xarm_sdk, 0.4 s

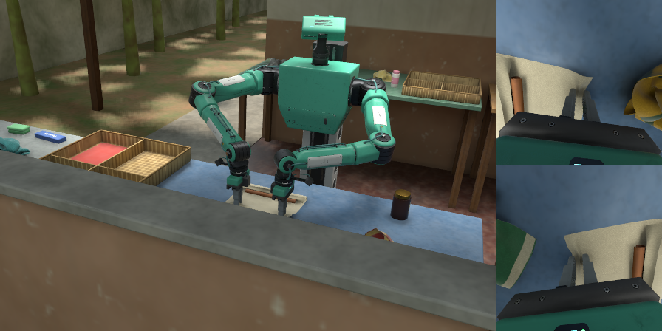R 675 -113 13, 0 0 -100, -100 0 0, 14. L 680 69 13, 0 0 -100, 100 0 0, 14. Base. Camera 2157 549 903, -84 -35 -41, -40 92 2
right.set_servo_cartesian([675.1, -113.3, 13.0, 179.9, 0.1, -89.9])
right.set_gripper_position(105)
left.set_servo_cartesian([680.2, 69.1, 13.1, 180.0, 0.2, 89.9])
left.set_gripper_position(106)
base.move(0.0, 0.0, 0.0)

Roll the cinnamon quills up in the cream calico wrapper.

right.set_servo_cartesian([672.3, -113.3, 10.5, 179.8, 0.1, -89.9])
right.set_gripper_position(71)
left.set_servo_cartesian([677.1, 69.3, 10.0, 180.1, 0.2, 89.9])
left.set_gripper_position(71)
base.move(0.0, -0.1, 0.0)
